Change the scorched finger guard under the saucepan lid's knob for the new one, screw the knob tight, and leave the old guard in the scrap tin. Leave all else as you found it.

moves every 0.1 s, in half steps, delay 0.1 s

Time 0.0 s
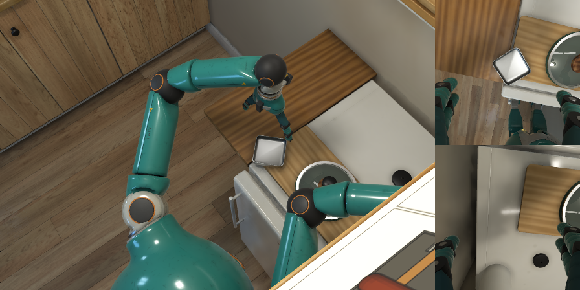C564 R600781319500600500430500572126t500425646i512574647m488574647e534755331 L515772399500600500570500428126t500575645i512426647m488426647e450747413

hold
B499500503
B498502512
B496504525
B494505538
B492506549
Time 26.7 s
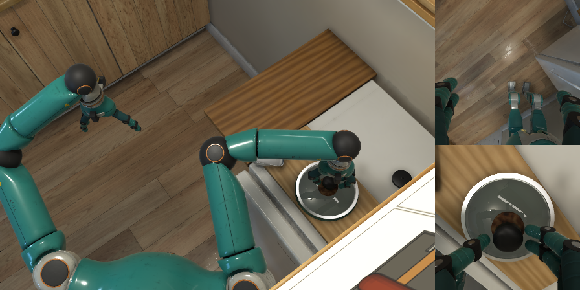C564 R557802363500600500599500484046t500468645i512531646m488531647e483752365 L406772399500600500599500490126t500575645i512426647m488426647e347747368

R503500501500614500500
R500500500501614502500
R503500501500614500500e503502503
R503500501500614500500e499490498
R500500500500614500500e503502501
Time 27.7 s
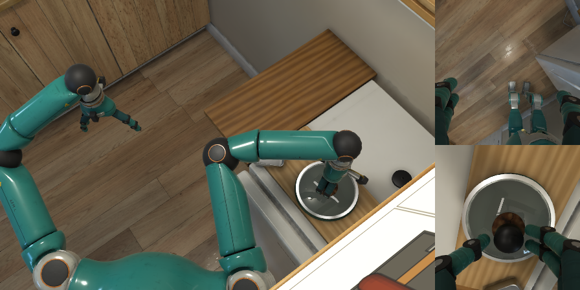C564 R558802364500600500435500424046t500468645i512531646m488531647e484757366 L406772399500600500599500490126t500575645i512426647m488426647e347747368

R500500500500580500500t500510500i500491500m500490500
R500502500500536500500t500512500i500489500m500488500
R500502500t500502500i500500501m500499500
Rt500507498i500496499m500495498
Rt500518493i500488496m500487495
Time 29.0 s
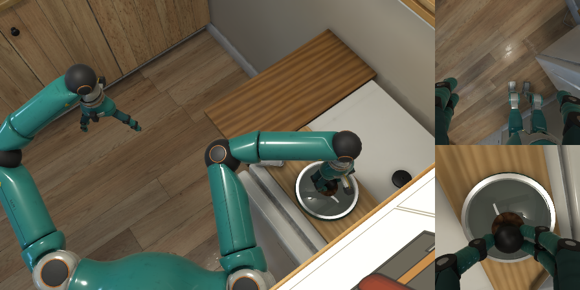C564 R558802364500600500409500459031t500476645i512524646m488524646e485760367 L406772399500600500599500490126t500575645i512426647m488426647e347747368

R498504501500386500500e493480494
R499504498500386500500e493480494
R499504498500386500500e493480494
R499504498500386500500e493480494
R499504498500386500500e492476492
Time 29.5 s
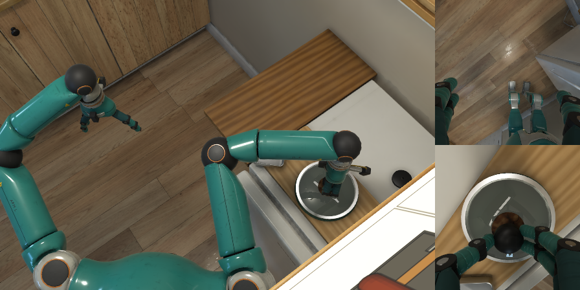C564 R557802364500600500490500401031t500476645i512524646m488523646e484753365 L406772399500600500599500490126t500575645i512426647m488426647e347748368

R499504498500386500500e494474492
R499504498500384500500e496474491
R499504498500384500500e496472491
R499504498500386500500e496472491
R501504497500386500500e500470489
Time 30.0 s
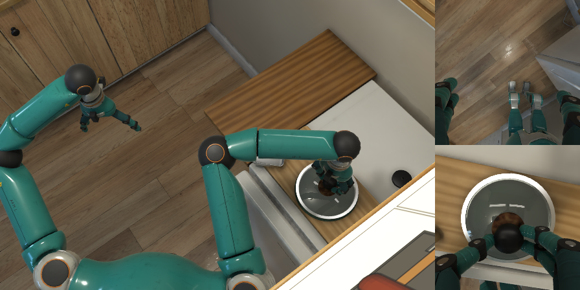C564 R557802364500600500582500442031t500476645i512524646m488523646e482746363 L406772399500600500599500490126t500575645i512426647m488426647e347747368

R501504497500386500500e502470488
R501504497500386500500e503468486
R501504497500386500500e504466485
R502504499500386500500e504466485
R502504499498386501500e508464483
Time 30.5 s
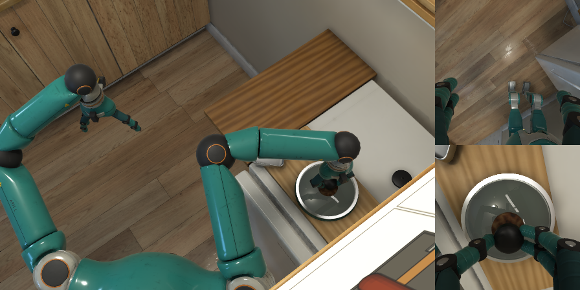C564 R557802364500600501590500543030t500476645i512524646m488524646e483738359 L406772399500600500599500490126t500575645i512426647m488426647e347747368

R502504499498386501500e510464483
R502504499500386500500e507478491
R504504498500386500500e504488494
R504502498500386500500e501502502
R502502499500386500500e500514509
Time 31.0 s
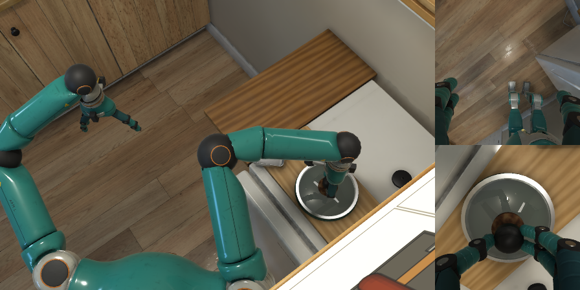C564 R558802364500600500508500600030t500476645i512524646m488523646e484730356 L406772399500600500599500490126t500575645i512426647m488426647e347747368

R502504499500386500500e499504503
R502502499499386498500e505484491
R502502499499394498500t500520492i500485495m500484495e510470483
R502502499498432501500t500507498i500495499m500494499
R502500499498474501500t500499500i500501500m500501500
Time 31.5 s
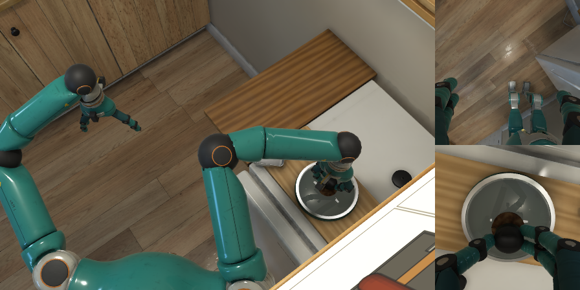C564 R558802364500600500418500558031t500476645i512524646m488524646e485728355 L406772399500600500599500490126t500575645i512426647m488426647e347747368

R500498500t500498500i500502500m500502500
R500498500500508500500t500497500i500503500m500503500
R499498498500548500500t500496500i500504500m500503500
R500500500500590500500t500495500i500504500m500505500
R500500500499610498500e489538520
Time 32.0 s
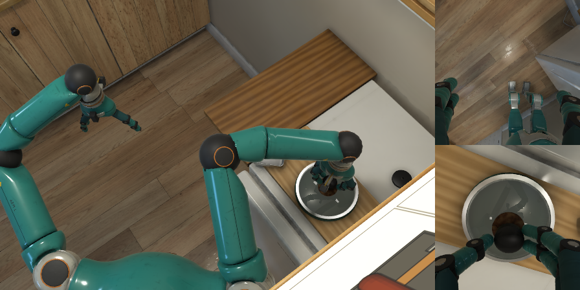C564 R558802364499600500420500560038t500472645i512528646m488528647e485728355 L406772399500600500599500490126t500575645i512426647m488426647e347747368

R498500501500614500500i500502500e490536517
R498500501500614500500m500501500e492536517
R500502500500614500500e495536518
R500500500500614500500e496534515
R498500501500614500500e497534514
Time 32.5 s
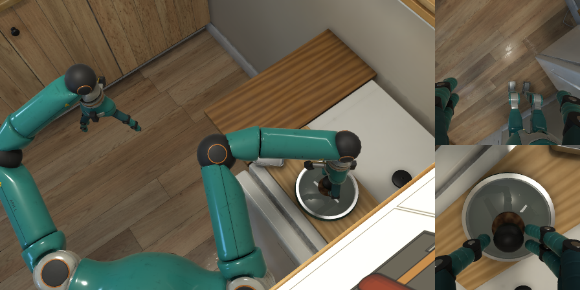C564 R558802364500600500511500599045t500468645i512531646m488531647e483738360 L406772399500600500599500490126t500575645i512426647m488426647e347747368

R498502501500614500500e499534513
R500500500502614499500e498530512
R499502498500614500500e500532511
R500500500500614500500e502530510
R501500502500614500500e504528509
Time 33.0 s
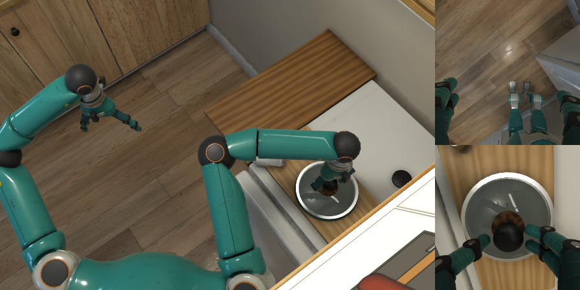C564 R557802363500600500592500540045t500468645i512531646m488531647e482747363 L406772399500600500599500490126t500575645i512426647m488426647e347747368

R501500502502614499500e503524507
R498502501500614500500
R498500501500614500500
R501500502500614500500
R503500501500614500500e507520506
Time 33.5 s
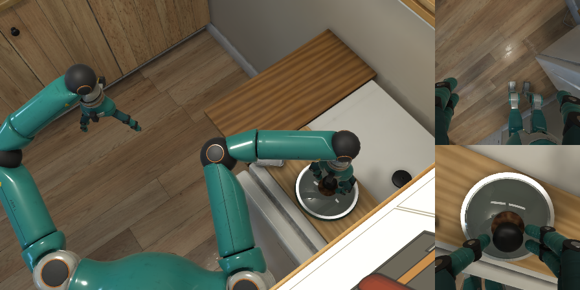C564 R557802364501600500580499440045t500468645i512531646m488531647e483755366 L406772399500600500599500490126t500575645i512426647m488426647e347747368

R502500499500614500500e504502500
R502500499502614499500e502490499
R502500499502614499500e503500501
R500500500500614500500e503506503
R502500499500616500500e502494499
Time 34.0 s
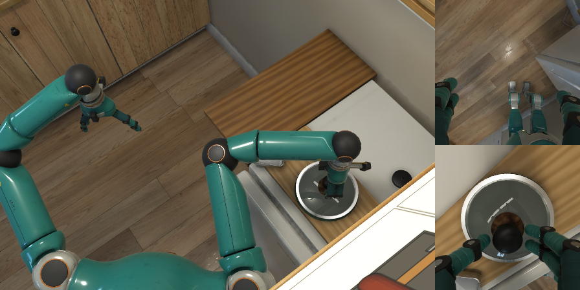C564 R557802364500600500488500401045t500468645i512531646m488531647e484757366 L406772399500600500599500490126t500575645i512426647m488426647e347747368

R503498501500614500500e503496501
R502500499500614500500e503512503
R500504500500608500500t500503501i500496500m500496500e504522505
R501500502500568500500t500511501i500488500m500488500
Rt500508500i500492500m500492500
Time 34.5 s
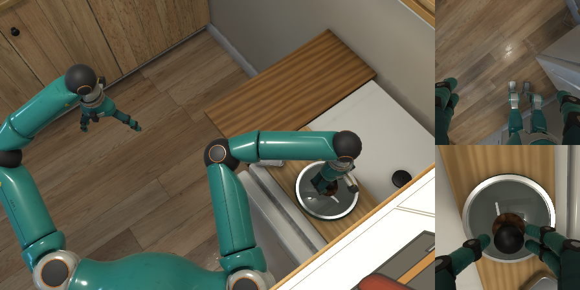C564 R558802364500600500408500461045t500469645i512530646m488531647e485759367 L406772399500600500599500490126t500575645i512426647m488426647e347747368

R502500499500504500500t500507498i500494499m500494499
R502500499t500514494i500489496m500488496
Rt500524490i500481493m500481493
Rt500525489i500480493m500480493
Rt500526489i500479493m500478493
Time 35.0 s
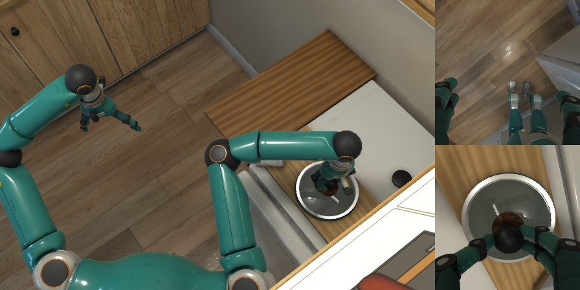C564 R558802364500600500404500471030t500476645i512523646m488524646e485759367 L406772399500600500599500490126t500575645i512426647m488426647e347747368

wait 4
R500496500
hold
hold
hold
R498500501500452500500
R498502501500406500500
R498502501500388500500e494476496
R497502499500386500500e492472492
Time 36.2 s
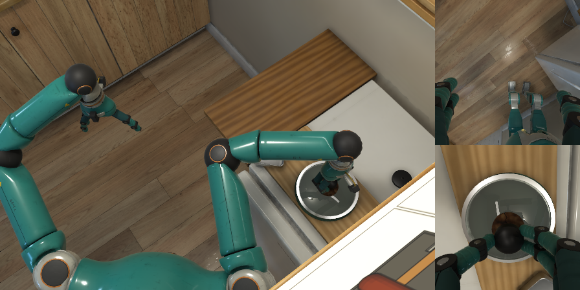C564 R558802364500600500419500441029t500477645i512523646m488523646e485758367 L406772399500600500599500490126t500575645i512426647m488426647e347747368

R497502499500386500500e492474492
R497502499500386500500e495478493
R499502498500386500500e495476493
R499502498500386500500e494474492
R497502499500386500500e496472491
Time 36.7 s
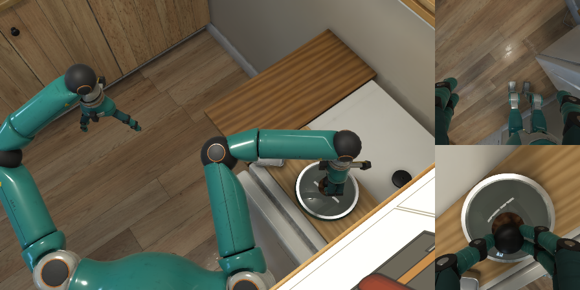C564 R558802364500600500511500401029t500476645i512523646m488523646e483751365 L406772399500600500599500490126t500575645i512426647m488426647e347747368

R497502499500386500500e498472490
R499502498500386500500e498470490
R499502498500384500500e500470489
R501502497500386500500e502468488
R501500497500386500500e503468486
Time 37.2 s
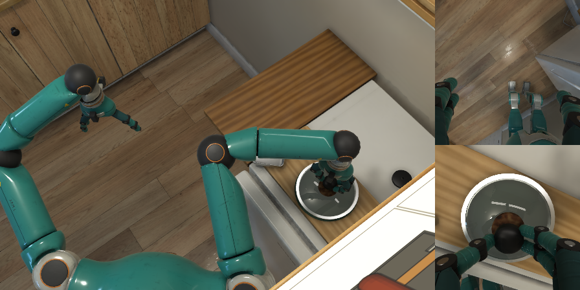C564 R557802364501600500592500461029t500476645i512523646m488523646e482743362 L406772399500600500599500490126t500575645i512426647m488426647e347747368

R501500497500386500500e504466485
R502500499500386500500e506464484
R502502499500386500500e508462483
R502502499500386500500e510462483
R502500499500386500500e507482491
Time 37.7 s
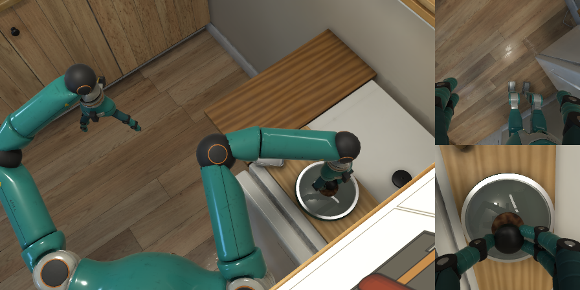C564 R558802363500600500580499560029t500476645i512523646m488523646e483734358 L406772399500600500599500490126t500575645i512426647m488426647e347747368

R502500499498386501500e505492496
R503500501498386501500e503502501
R503500501500386500500e503500501
R503500501500384500500e501502502
R503500501500386500500e502496499
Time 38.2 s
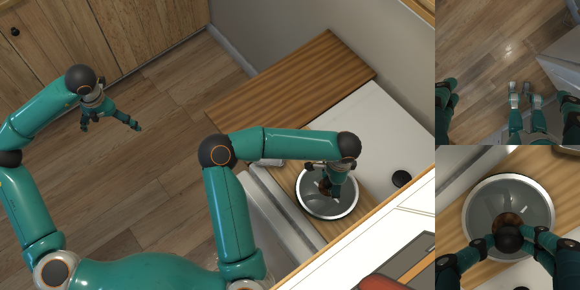C564 R558802363500600500487500599029t500476645i512523646m488523646e484731357 L406772399500600500599500490126t500575645i512426647m488426647e347747368

R501500502500386500500e502498499
R500500500500394500500t500519493i500484495m500484494
R500498500500432500500t500507498i500495498m500494498
R498498501500474500500t500499500i500501500m500501500
R498498501t500498500i500502500m500502500
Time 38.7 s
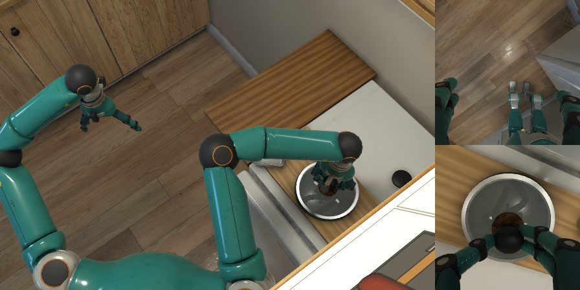C564 R558802364500600500413500550030t500476645i512523646m488524646e485729355 L406772399500600500599500490126t500575645i512426647m488426647e347747368

R500496500499508498500t500497500i500503500m500503500
R499498498500546500500t500497500i500504500m500504500
R499500498500588500500t500495500i500506500m500506500
R500500500500610500500m500504500e493536518
R498500501500614500500e494534516
